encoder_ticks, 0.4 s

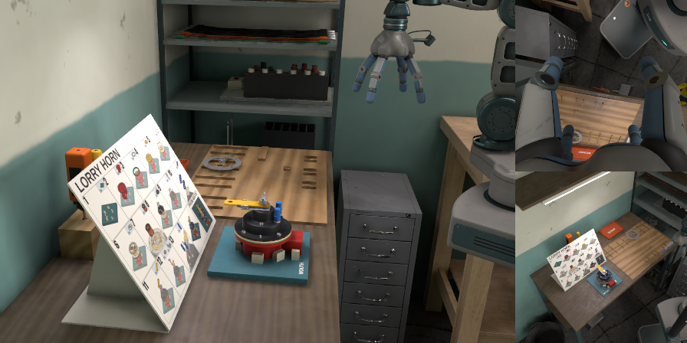R joints 49 -69 -7 97 -23 90 -47, 425 2 283, 0 0 -100, 0 100 0, 160, tips 0 -93 158, 93 0 158, 0 93 158, -93 0 158. Torso joints 582. Base. Camera -191 1284 582, 59 -72 -36, -77 -64 2
2601,1261,1966,3154,1789,3071,1517,160,0,-93,158,93,0,158,0,93,158,-93,0,158,582,0,0,2048

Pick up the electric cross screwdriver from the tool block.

2599,1261,1967,3153,1790,3072,1518,160,0,-93,158,93,0,158,0,93,158,-93,0,158,582,0,0,2177
